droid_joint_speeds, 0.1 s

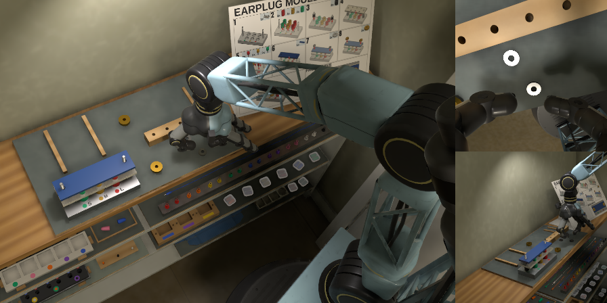R joints -13 8 -14 120 2 52 124, 558 -1 44, 0 0 -100, -59 -80 0, 31, tips 0 -28 158, 30 122 159, 0 25 160, -30 125 157. Torso joints 260. Camera 187 508 1108, 25 -44 -86, -74 -66 12

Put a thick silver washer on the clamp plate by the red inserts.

[0.03, 0.03, -0.01, 0.01, 0.01, -0.04, -0.05, 0.80, 0.000, 0.000, 0.000, 0.000, 0.000, 0.000, 0.000, 0.000, 0.000, 0.000, 0.000, 0.000, 0.000]
